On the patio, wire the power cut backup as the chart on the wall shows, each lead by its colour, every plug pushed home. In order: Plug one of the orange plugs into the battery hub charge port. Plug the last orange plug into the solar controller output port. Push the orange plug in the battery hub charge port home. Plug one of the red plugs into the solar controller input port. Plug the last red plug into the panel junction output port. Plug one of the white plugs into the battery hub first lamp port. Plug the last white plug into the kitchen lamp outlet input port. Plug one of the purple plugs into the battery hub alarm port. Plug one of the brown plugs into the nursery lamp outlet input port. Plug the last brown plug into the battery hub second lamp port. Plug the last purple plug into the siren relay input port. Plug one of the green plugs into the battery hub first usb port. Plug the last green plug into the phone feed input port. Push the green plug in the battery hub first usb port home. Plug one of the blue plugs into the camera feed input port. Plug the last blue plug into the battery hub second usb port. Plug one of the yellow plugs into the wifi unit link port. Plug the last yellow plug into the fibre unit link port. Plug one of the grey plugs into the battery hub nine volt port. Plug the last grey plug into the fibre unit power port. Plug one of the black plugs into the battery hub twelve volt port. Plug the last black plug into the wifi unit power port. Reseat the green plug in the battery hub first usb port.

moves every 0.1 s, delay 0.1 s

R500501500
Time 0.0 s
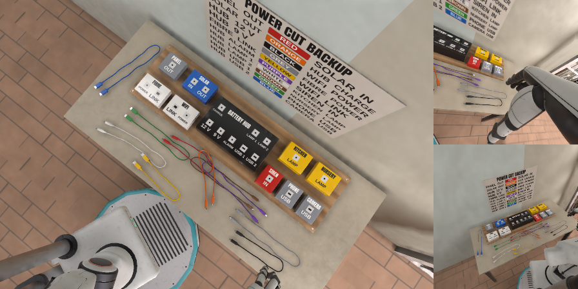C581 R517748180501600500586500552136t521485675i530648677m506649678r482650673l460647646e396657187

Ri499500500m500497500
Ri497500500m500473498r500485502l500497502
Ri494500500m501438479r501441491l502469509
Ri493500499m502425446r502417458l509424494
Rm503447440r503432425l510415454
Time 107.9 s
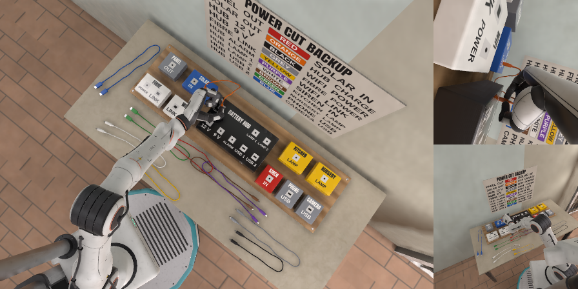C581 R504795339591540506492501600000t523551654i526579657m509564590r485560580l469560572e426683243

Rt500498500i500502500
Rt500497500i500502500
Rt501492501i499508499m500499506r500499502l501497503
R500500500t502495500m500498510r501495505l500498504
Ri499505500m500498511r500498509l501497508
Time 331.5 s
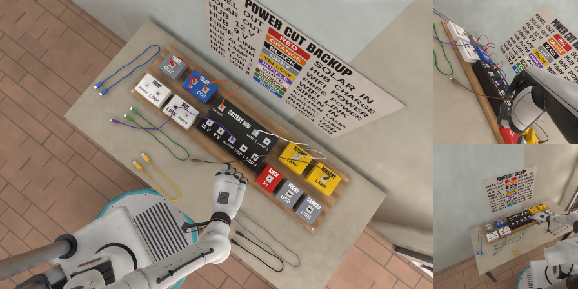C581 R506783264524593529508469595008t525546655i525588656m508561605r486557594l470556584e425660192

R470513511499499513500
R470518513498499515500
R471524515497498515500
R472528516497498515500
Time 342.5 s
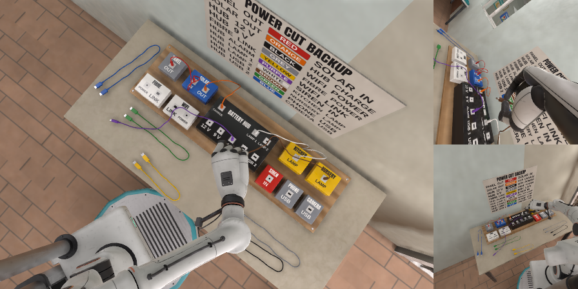C581 R510747283527584546469462587000t524553654i526579657m509564589r486561580l469560572e421659193

R525476501503496489500
R525477502503496489500
R525476503503496489500
R524475503503496488500
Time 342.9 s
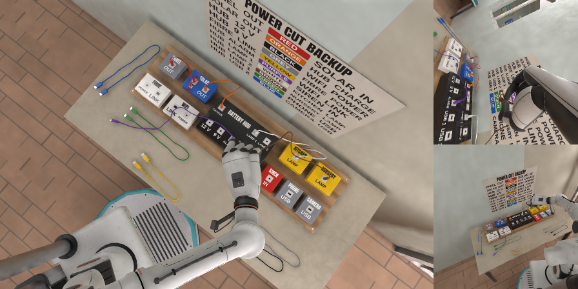C581 R521736285537577552457464583000t524553654i526579657m509564589r486561580l469560572e424660193

R525475502503497488500
R526475502503496488500
R527477503503496488500
R528480505503496489500
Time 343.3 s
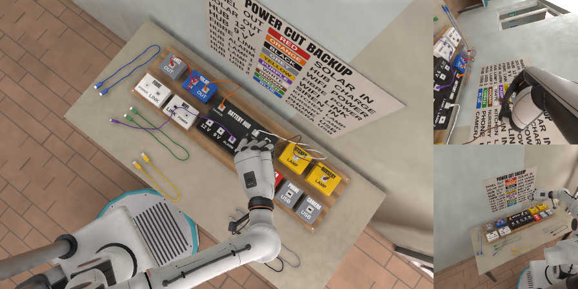C581 R533724286546567558446470578000t524553654i526579657m509564589r486561580l469560572e429661194

R529482506502496489500
R530484506502496488500
R530484506502496488500
R531484506502496488500
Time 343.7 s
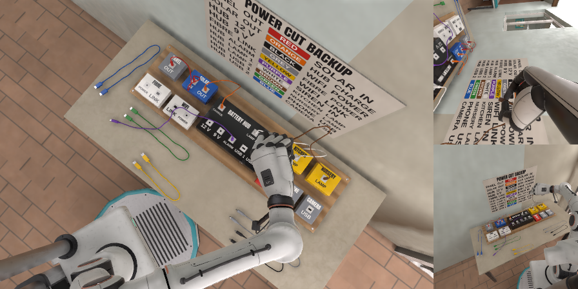C581 R546715289553557563436477574000t524553654i526579657m509564589r486561580l469560572e437665196

R530485506503496487500
R530485506503496487500
R530484506503497487500
R531483507502497486500
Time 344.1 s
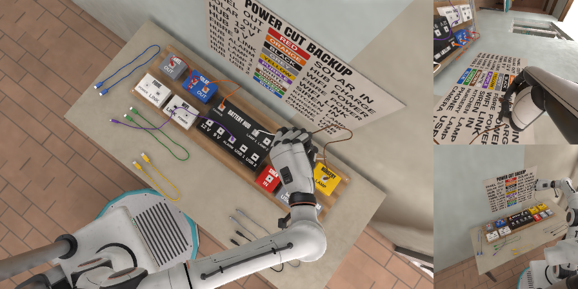C581 R560707293558545568428488569000t524553654i526579657m509564589r486561580l469560572e448671199

R530486508502496486500
R527491507502496486500
R524498507502497488500
R517507507502497491500
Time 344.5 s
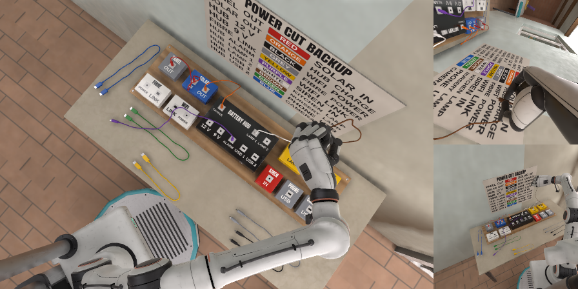C581 R573701296561532573423502564000t524553654i526579657m509564589r486561580l469560572e460681202

R512518508501496495500
R506528509500496497500
R503535510499497499500
R502537509499497500500
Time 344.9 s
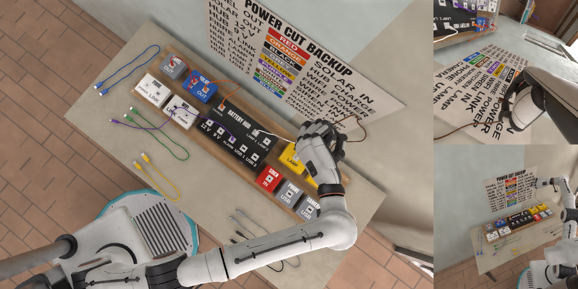C581 R577710300558528576419507559000t524553654i526579657m509564589r486561580l469560572e468690204

R503537508499496500500
R503537507499496500500
R502536507499496499500
R499534507499496500500
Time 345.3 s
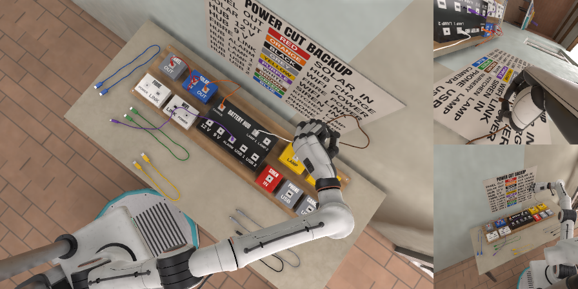C581 R579726304554529579416508554000t524553654i526579657m509564589r486561580l469560572e473697207

R494532506499496501500
R488531505498497503500
R483532504498497504500
R479530504498496505500
